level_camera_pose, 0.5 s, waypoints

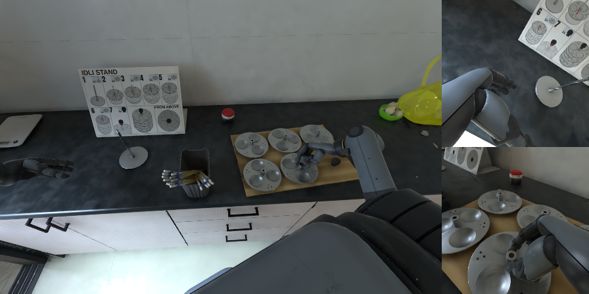R 326 611 415, -42 86 -28, -44 7 89, 1, tips 15 35 123, 25 61 124, 6 44 72, -13 40 63. L -499 504 317, 81 57 15, 52 -56 -64, 96, tips 17 13 122, 29 -106 123, 6 -107 125, -18 -107 121. Camera 653, 0 77 64, 100 0 0
R581653354458586472456507589001t500500500i500500500m500500500r500500500 L375626329581557515552444436096t500500500i500500500m500500500r500500500

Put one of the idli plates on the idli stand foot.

R580641355458587473456507590000t505517494i498483493m500500495r500501495
